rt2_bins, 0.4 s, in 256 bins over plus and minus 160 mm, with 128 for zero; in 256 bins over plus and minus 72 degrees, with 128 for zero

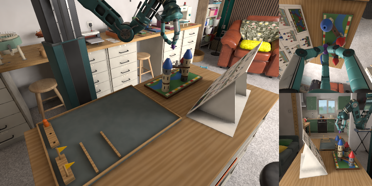R 542 160 269, 19 0 -98, -73 67 -14, 9, tips 0 -13 152, 11 7 152, -11 6 152. Base. Camera 829 -546 470, -47 68 -56, 83 56 -2

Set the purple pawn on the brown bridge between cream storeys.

0 127 137 83 119 151 130 255 128 128 128 128 127 128 128 128 128 128 128 128
